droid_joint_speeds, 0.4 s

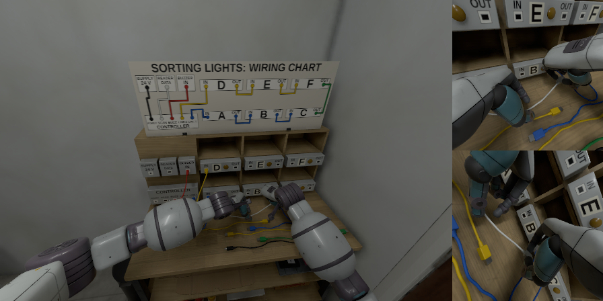R joints 36 24 -20 102 12 -68 -14, 772 -242 55, 30 -37 -88, 86 50 8, 4, tips 24 40 133, 27 73 136, 9 55 85. L joints 65 28 -74 97 28 -52 85, 715 -109 41, 1 -50 -86, -100 -1 0, 11, tips 21 -36 153, 23 -80 155, 9 -54 93. Torso joints 539. Base. Head 0 29. Camera 157 0 695, 88 0 -48, 0 -100 0

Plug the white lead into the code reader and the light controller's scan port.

[0.00, 0.00, 0.00, 0.00, 0.00, 0.00, 0.00, 1.00, 0.000, 0.000, 0.000, 0.000, 0.000, 0.000, 0.000, 0.000, 0.000, 0.00, -0.02, -0.04, -0.02, -0.03, 0.01, 0.03, 0.91, 0.000, 0.000, 0.000, 0.000, 0.000, 0.000, 0.000, 0.000, 0.000, 0.000, 0.000, 0.000, 0.000, 0.00, 0.00]
